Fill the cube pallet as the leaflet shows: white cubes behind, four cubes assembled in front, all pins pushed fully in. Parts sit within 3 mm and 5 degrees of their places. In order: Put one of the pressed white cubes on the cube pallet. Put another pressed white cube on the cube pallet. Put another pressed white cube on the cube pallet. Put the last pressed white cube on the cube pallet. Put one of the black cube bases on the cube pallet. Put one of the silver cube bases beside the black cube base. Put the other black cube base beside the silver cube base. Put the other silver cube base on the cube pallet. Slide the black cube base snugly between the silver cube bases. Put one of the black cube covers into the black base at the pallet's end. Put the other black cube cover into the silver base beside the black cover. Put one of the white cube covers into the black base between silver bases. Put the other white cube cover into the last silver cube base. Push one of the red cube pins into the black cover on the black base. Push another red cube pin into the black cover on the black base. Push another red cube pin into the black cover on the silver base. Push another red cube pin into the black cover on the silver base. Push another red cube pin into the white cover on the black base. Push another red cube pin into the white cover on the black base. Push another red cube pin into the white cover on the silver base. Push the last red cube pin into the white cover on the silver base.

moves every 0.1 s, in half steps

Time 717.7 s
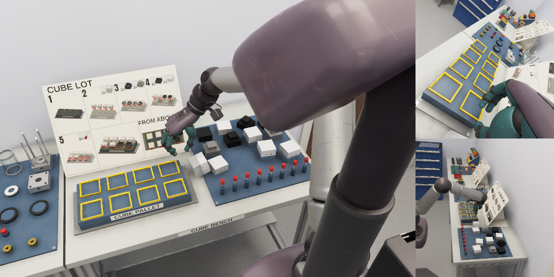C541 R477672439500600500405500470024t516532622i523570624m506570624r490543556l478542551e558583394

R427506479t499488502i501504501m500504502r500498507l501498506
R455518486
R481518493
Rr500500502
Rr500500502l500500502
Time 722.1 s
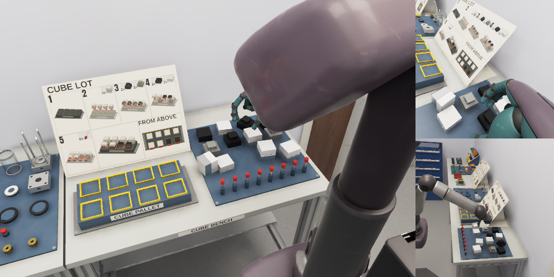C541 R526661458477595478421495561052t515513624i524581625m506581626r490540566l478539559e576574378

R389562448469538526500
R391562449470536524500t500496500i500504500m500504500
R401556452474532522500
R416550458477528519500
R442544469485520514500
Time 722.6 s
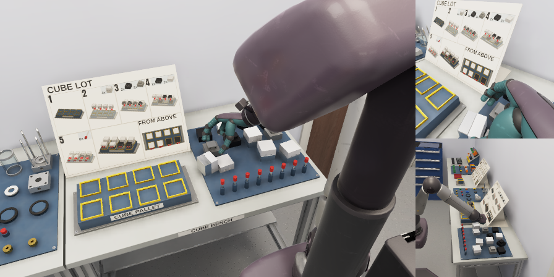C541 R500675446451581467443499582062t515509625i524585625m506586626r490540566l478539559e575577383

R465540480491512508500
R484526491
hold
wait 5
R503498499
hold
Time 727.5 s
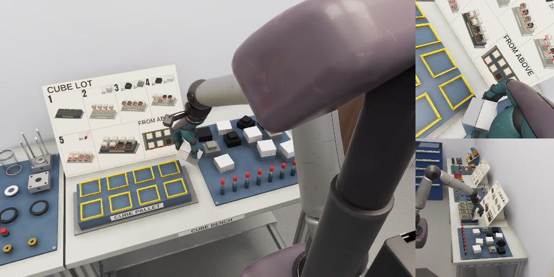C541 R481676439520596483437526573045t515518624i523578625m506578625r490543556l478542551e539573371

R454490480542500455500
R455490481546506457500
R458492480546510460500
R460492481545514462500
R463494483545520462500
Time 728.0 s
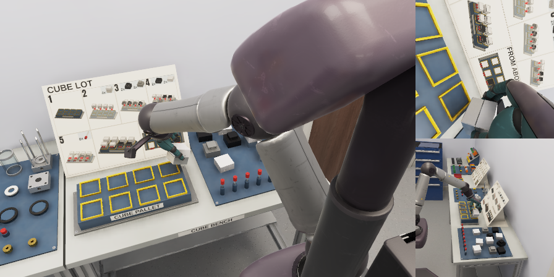C541 R472673436550586512450517585045t516518624i523578625m506578625r490543556l478542551e519576357

R464496486545524462500
R464500486544526463500e391574449
R466508487540524467500
R469516486532522472500
R480526491520514482500
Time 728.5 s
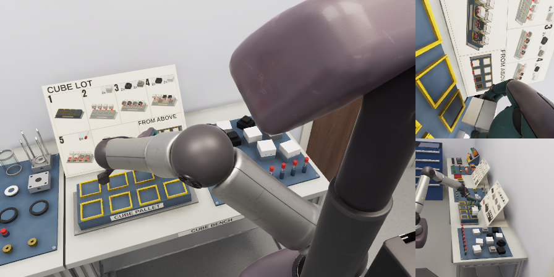C541 R464674434572565524469500595045t516518624i523578625m506578625r490543556l478542551e497591346

R490532494
R498524496
R501512498
R503502499500500500500
hold
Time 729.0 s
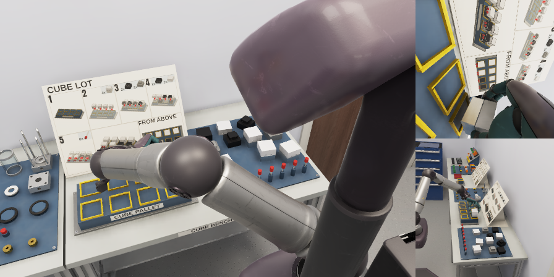C541 R463678434574562524470499596045t516518624i523578625m506578625r490543556l478542551e492597346

hold
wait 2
R502504497
R500510496498500499500
R500514496t500523495
R501514498
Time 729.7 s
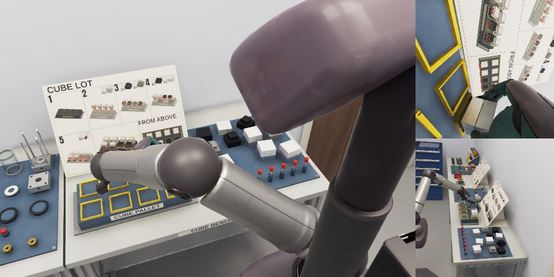C541 R463680434575562523470500596045t516518624i523578625m506578625r490543556l478542551e491598346

R503514499
R504514498t500517497i500491499m500492498
R502510497t501506500i500497500m500497500
Rt501499500i500501500m500501500
Rt501497500i500503500m500503500
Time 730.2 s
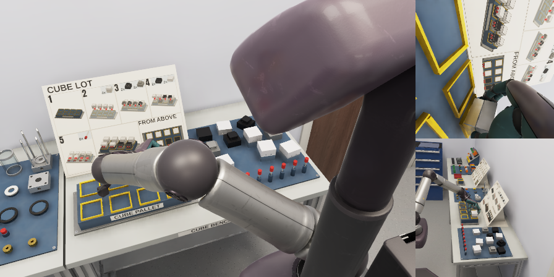C541 R463683434575562523471500596048t515516625i523579626m506579626r490543556l478542551e490599346

Rt501495500i500505500m500505500
Rt500493500i500506500m500506500r500500503l500499504
R503498499t500495500i500503500m500503500r500499504l500499503
Rr500498507l501498506
Ri500499500m500499500r500499504l500499503
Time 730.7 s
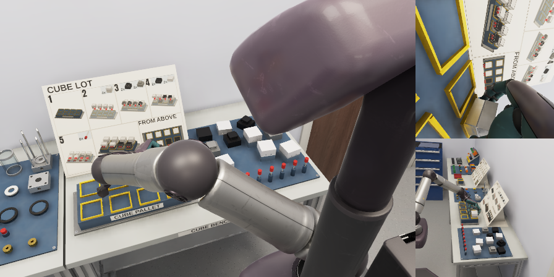C541 R463683433575562523470500596060t516510625i524584626m506584625r490541562l479540556e490599346

Rr500501503l500500503
Rt499500500r500500502l500500502
Rr500500502l501499502
Rl501500501
Rr500499501l501500501
R503494499r500499501l500500501
R503472499
R503446499r500500501
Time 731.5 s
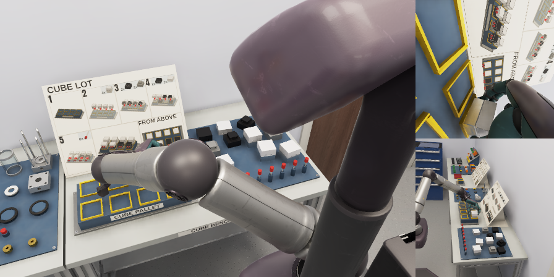C541 R463682434575562523470500596059t515510625i523584626m506584625r490540566l479539560e491598346

R509420501
R520408502498498499500
R546412508489492503500
R573426514480486507500
R601454521465478512500
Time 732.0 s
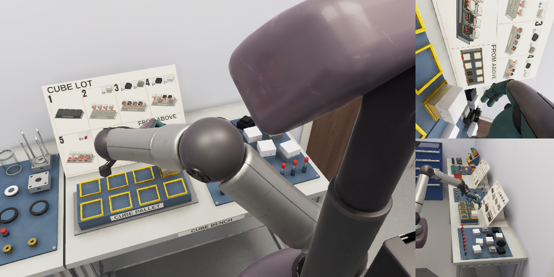C541 R470664435573565523466505594059t515510625i523584626m506584625r490540566l478539560e503585346

R618480527456472516500i500501500m500501500
R629500529452472519500
R633508530453476521500t500499500
R635510530456482523500
R636510532461488524500i500501500
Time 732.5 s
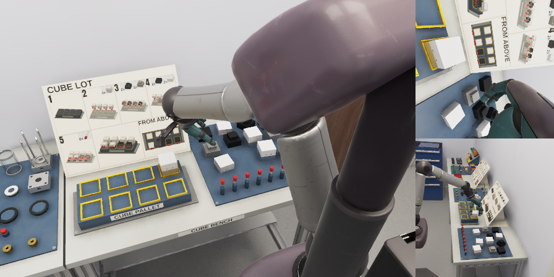C541 R498664441559580509447530579060t515509625i523584626m506585625r490540566l479539560e531570354

R637512531469494526500
R637512531475502527500t500499500m500501500
R639512532482510531500
R639512532490516533500i500501500m500501500
R640514530498522536500
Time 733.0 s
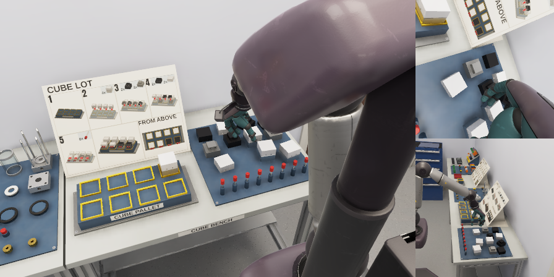C541 R528667448539592492441532575062t515508625i524585626m506585625r490540566l479539560e547567360

R641512528506526538500t500499500m500501500
R640514526512530539500
R636516525516530540500
R620522521518528536500
R597530517517522531500
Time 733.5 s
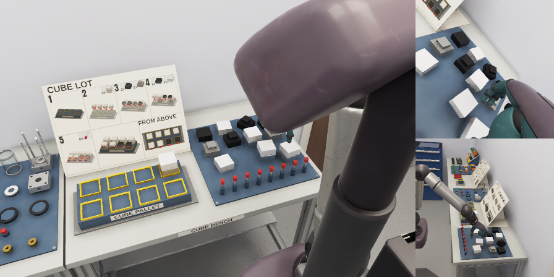C541 R557672454508600495453509588063t515508625i524586626m506586625r490540566l479539560e559567363

R564540509512514519500
R535546504
R513534501502502501500
hold
R501502498
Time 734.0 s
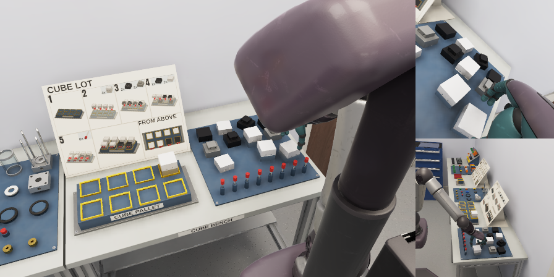C541 R565679456500600500458500591063t515508625i524586626m506586625r490540566l479539560e565569369

hold
hold
R498520499
R498542499502502501500
R498554499e513514538
R501548498e513514533
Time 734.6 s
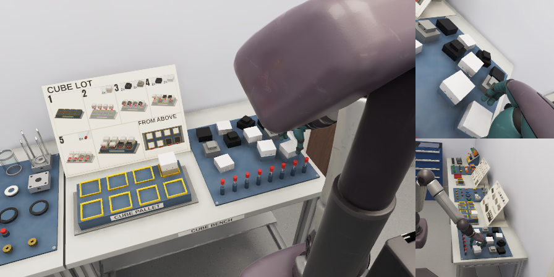C541 R565685456500600500459500591063t515508625i524586626m506586625r490540566l479539560e567570373

R499530497
hold
hold
Rt500505500i500495500m500494500
Rt500511500i500489500m500488500
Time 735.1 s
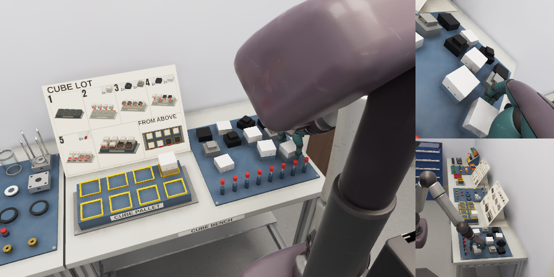C541 R565689456500600500459500591061t515509625i524585626m506585625r490540566l479539560e568572375

Rt500511500i500489500
Rt501507499i500497499m500497499r500500499l500500499
Rt501517497i499494499m500493498r500500497l501500497
Rt502528493i499488498m500488496
Rt502529493i499486498m499486496r500500497l501501497
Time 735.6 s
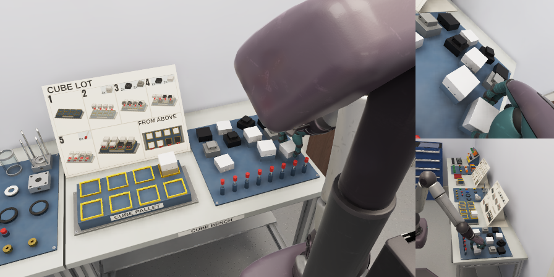C541 R565690456500600500459500591045t515518624i523578625m506578625r490540564l479539557e568572375

Rt502531492i499483497m499482495r500500497l501500497
R501498498t502530492m499483495r500500497l500500498
Rt502528493i499485497m500484496r500500497l500500498
Rt502525494i499487498m500487497r500501497l500500498
Rt502523495i499489498m500488497l500501498
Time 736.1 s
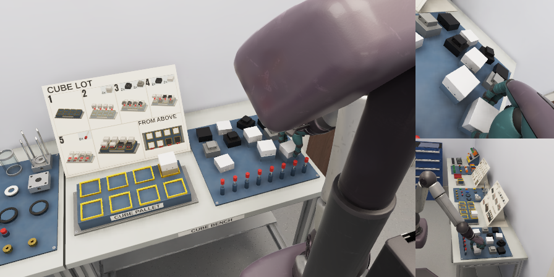C541 R565689456500600500459500591044t515517624i524576625m506577625r490540559l479540554e568572375

R501494498t502519496i499490498m500490497r500501498l500501498
R501472498t501518497i499491499r500501498
R498444499t501517497m499491498l500501499
R490416497i499492499r499501499l500501499
R476404493r499501499
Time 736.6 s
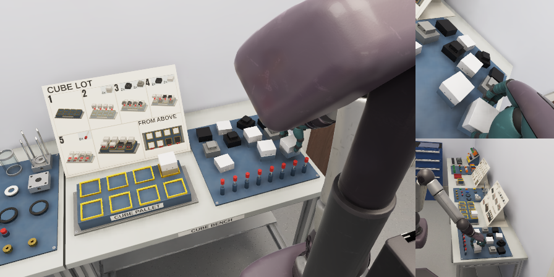C541 R564682456500600500459500591045t515517624i524577626m506577625r490542557l478541551e565569370

R448410486m500491498
R417426480500502500500
R387452472t501519497i499491499m500490498
R368472468500504500500
R359486464499504502500
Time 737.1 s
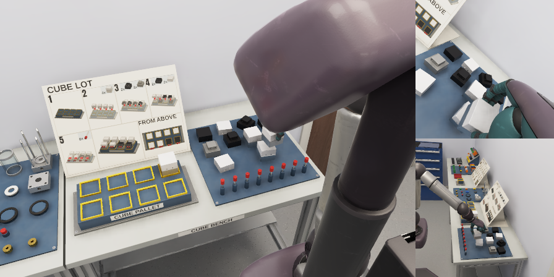C541 R545667452500600500460500592045t515517625i523577626m506577626r490542556l478542551e558565355

R354488464499506502500
R353490463t501517497m500491498
R350488464500506500500
R350488464t501516497i500492498
R350488464502506501500
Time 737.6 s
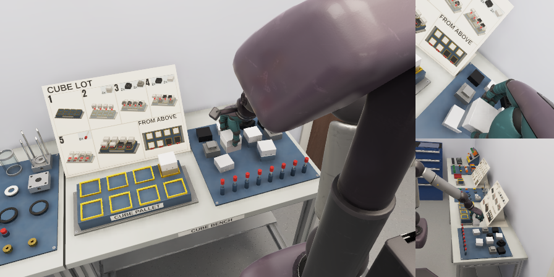C541 R514665445500600500463500593045t515517625i523577626m506577626r490542556l478542551e551565351

R351488462501506503500i500493499m500492498
R351488462t501518497i499492499m499491497
R351488462499504502500t501520496i499491499m499490497e422516494
R353488463500506500500e416520493
R355488462e416526493
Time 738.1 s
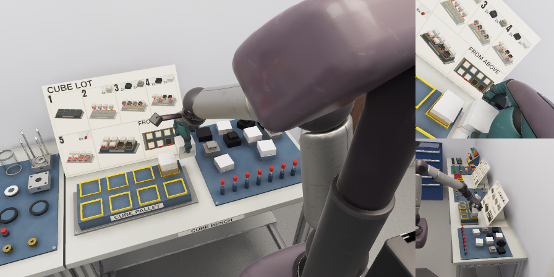C541 R476663436500600500467500594045t515517624i524576625m506576625r490542556l478542551e536568350

R361490465502504501500t501520496
R377502468501504503500
R396516472
R429534480
R456546488
